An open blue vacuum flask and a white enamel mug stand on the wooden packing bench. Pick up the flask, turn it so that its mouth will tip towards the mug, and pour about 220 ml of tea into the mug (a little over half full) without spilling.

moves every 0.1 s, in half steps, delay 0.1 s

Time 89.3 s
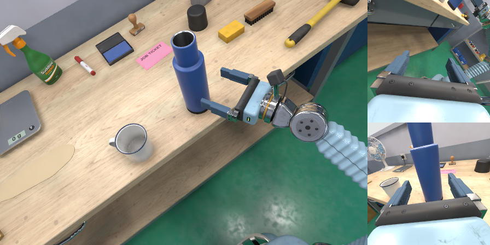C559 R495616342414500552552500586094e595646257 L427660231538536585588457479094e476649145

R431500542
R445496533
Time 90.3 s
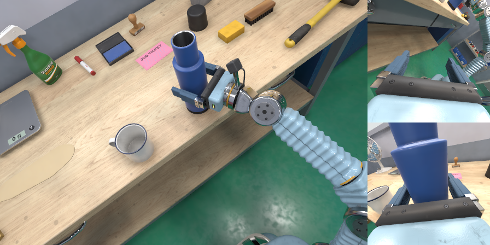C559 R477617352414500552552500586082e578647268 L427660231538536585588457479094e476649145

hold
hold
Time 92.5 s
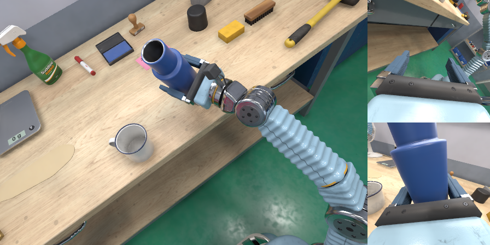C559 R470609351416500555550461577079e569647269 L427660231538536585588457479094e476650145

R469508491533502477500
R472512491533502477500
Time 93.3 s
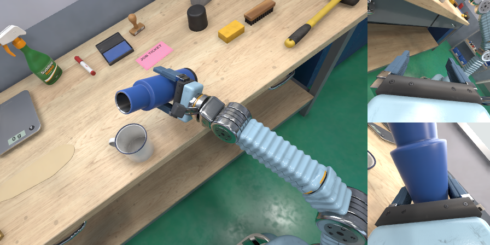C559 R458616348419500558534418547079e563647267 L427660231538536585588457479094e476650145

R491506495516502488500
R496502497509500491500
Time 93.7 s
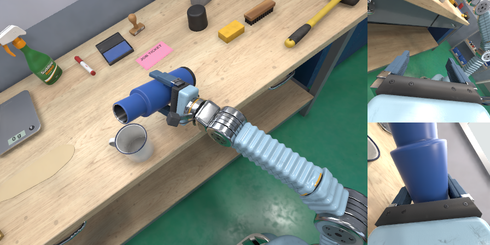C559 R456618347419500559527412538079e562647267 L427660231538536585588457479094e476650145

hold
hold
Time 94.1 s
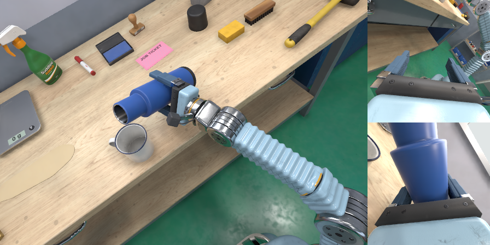C559 R456618347419500559527412538079e562647267 L427660231538536585588457479094e476650145

R509508509517500490500
R509508509520500486500
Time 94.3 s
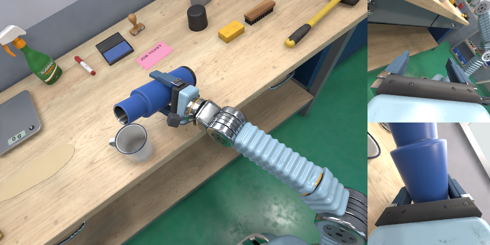C559 R456619348419500559525410535079e563647267 L427660231538536585588457479094e476650145

R507500505520500486500
R505490502520500486500
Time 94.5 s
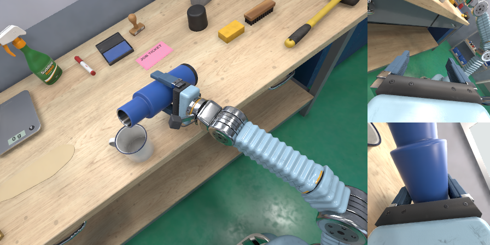C559 R457620349419500559521407529079e564647268 L427660231538536585588457479094e476650145

R504484500518500487500
R504482498516500488500
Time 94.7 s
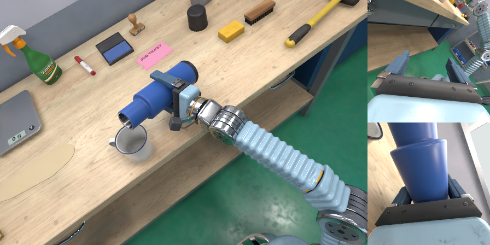C559 R457620349419500559516404523079e564647268 L427660231538536585588457479094e476650145

R504482498515500490500
R504484500512500492500
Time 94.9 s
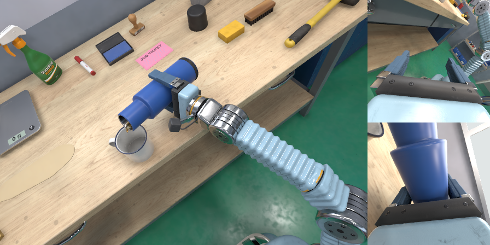C559 R457618349419500559512402517079e564647269 L427660231538536585588457479094e476650145

R502488499508500494500
R501490497
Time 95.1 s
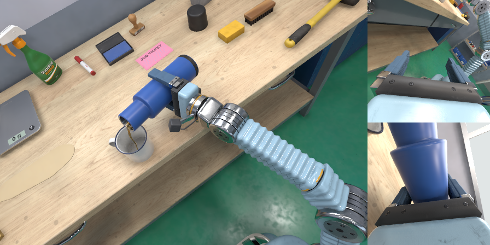C559 R457618349419500559510401514079e563648269 L427660231538536585588457479094e476650145

R501492497504500498500
hold
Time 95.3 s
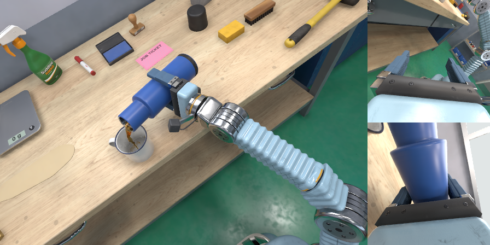C559 R457617349419500559509401513079e563648269 L427660231538536585588457479094e476650145

R504492498
R504492498502500499500
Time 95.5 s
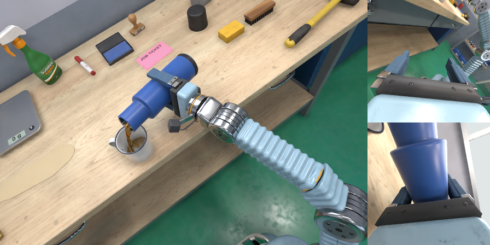C559 R457617349419500559509401512079e563648269 L427660231538536585588457479094e476650145

R504492498504500498500
hold
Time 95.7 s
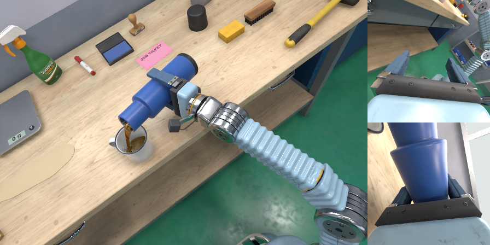C559 R457617349419500559508401512079e563648269 L427660231538536585588457479094e476650145

R502492499
R502492499502500499500
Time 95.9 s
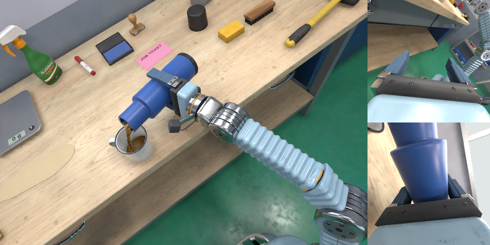C559 R457617349419500559508401511079e563648269 L427660231538536585588457479094e476650145

hold
R504494498504500498500
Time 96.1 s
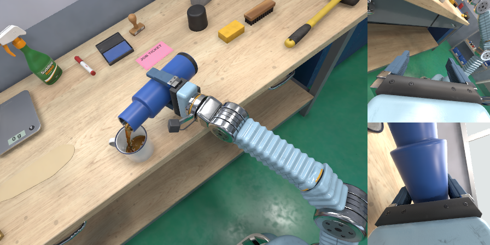C559 R457617349419500559507401510079e563648269 L427660231538536585588457479094e476650145

R503492496
hold
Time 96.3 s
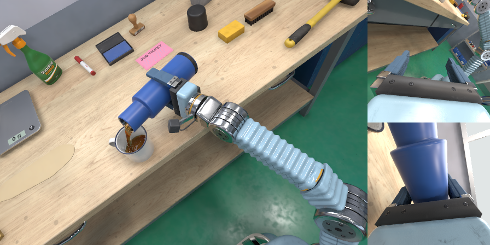C559 R457617349419500559507401509079e563648269 L427660231538536585588457479094e476650145

R501492497502500499500
hold
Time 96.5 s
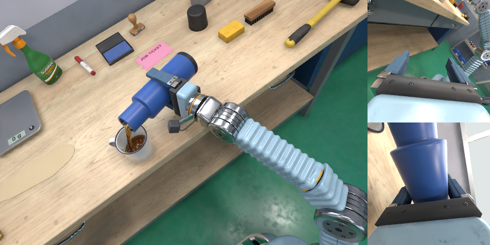C559 R457616349419500559507401509079e563648269 L427660231538536585588457479094e476650145

R502492499504500498500
hold
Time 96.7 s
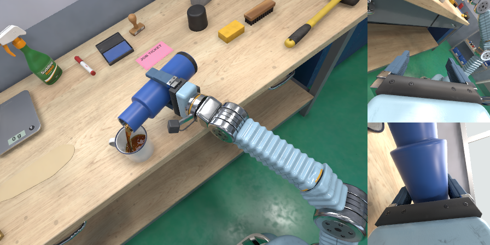C559 R457616349419500559506401509079e563648269 L427660231538536585588457479094e476650145

hold
R504492498502500499500
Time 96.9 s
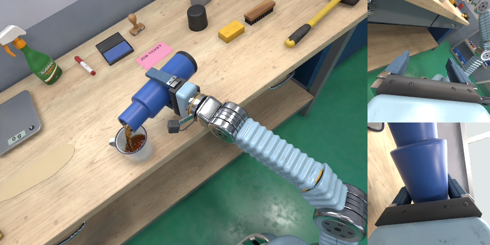C559 R457616349419500559506400508079e563648270 L427660231538536585588457479094e476650145

hold
R504492498504500498500
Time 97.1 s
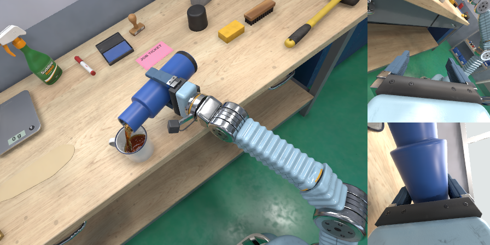C559 R457616349419500559506400507079e563648270 L427660231538536585588457479094e476650145

hold
hold
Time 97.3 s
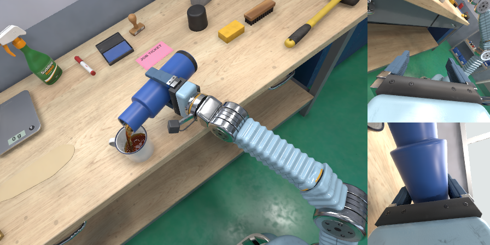C559 R457616349419500559505400506079e563648270 L427660231538536585588457479094e476650145

R502492499501500497500
hold
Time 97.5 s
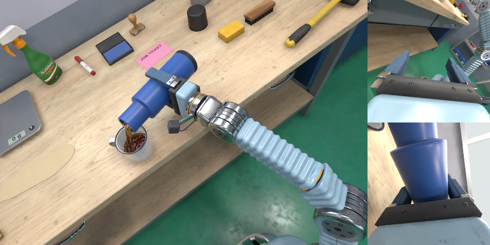C559 R457616349419500559505400506079e563648270 L427660231538536585588457479094e476650145

R501494497502500499500
R504494498
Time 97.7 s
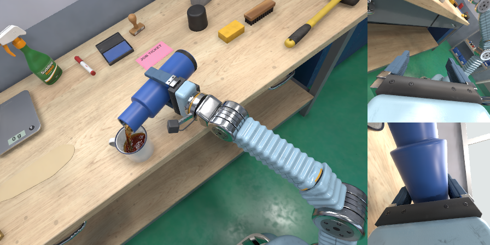C559 R457615349419500559504400506079e562648270 L427660231538536585588457479094e476650145

hold
hold
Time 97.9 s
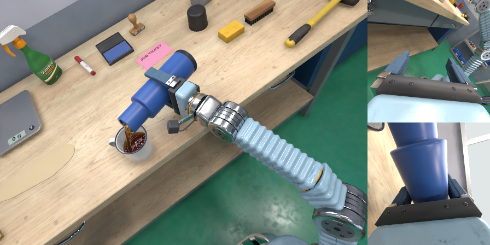C559 R457615349419500559504400505079e562648270 L427660231538536585588457479094e476650145

hold
hold
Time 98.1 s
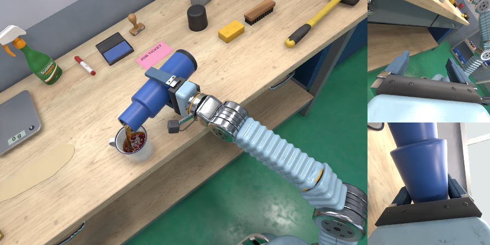C559 R457615349419500559504400505079e562648270 L427660231538536585588457479094e476650145

R502494499502500499500
hold
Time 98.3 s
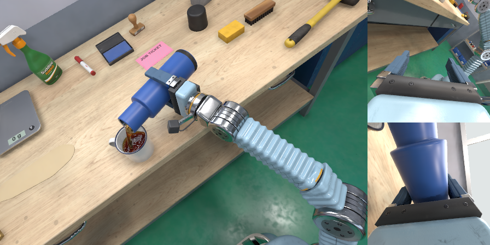C559 R457615349419500559504400505079e562648270 L427660231538536585588457479094e476650145

R501494497502500499500
hold
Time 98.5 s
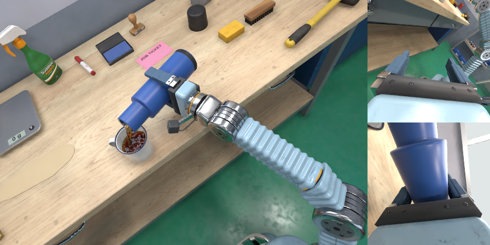C559 R457615349419500559504400505079e562648270 L427660231538536585588457479094e476650145

R504502498492500506500
R505510502482500513500
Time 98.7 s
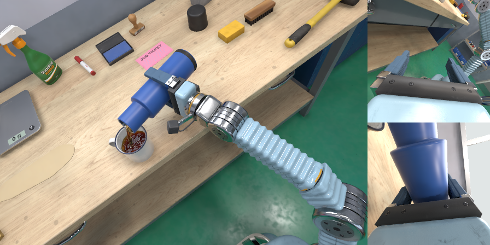C559 R457615349419500559504400504079e562648270 L427660231538536585588457479094e476650145

R504516500474500519500
R504516498472500520500
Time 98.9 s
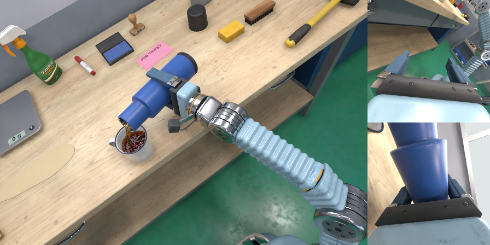C559 R457617349419500559509401512079e563648269 L427660231538536585588457479094e476650145

R500510496470500521500
R499500494470500521500
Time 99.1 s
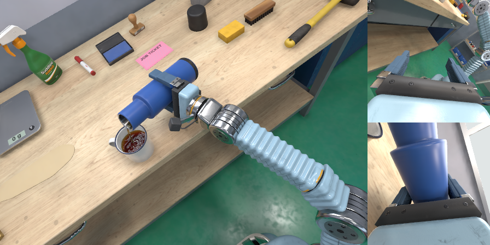C559 R457619349419500559516404522079e564647269 L427660231538536585588457479094e476650145

R501484493468500522500
R505476496470500521500
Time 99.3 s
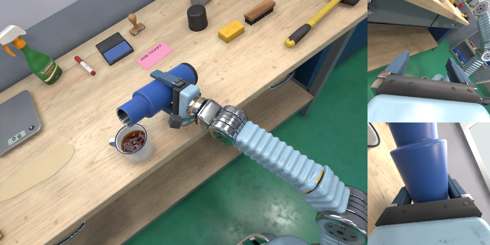C559 R457619349419500559524409533079e564647268 L427660231538536585588457479094e476650145

R513472498470498521500
R520474499470498521500
